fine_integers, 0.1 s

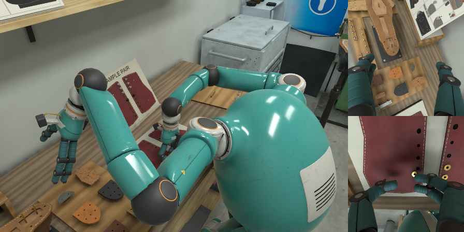R 274 221 860, -2 7 -100, 30 -95 -7, 31, tips 0 -25 129, 12 24 131, -12 23 130. L 244 625 1129, 20 54 -82, 98 -7 19, 126, tips 0 75 145, 12 -74 147, -12 -74 147. Base. Camera -338 676 1611, 64 -50 -58, -62 -79 0
27428,22085,85961,-30333,-4697,102,3069,0,-2461,12907,1151,2370,13119,-1152,2266,13032,24379,62537,112938,-19738,-19480,-7884,12610,0,7513,14545,1152,-7407,14654,-1151,-7407,14654,0,0,0

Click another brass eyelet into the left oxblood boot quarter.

27523,22047,86623,-30339,-4697,94,3032,0,-2453,12904,1152,2246,13090,-1151,2314,13047,24379,62539,112932,-19738,-19480,-7882,12610,0,7513,14545,1151,-7407,14654,-1151,-7407,14654,-4,12,2
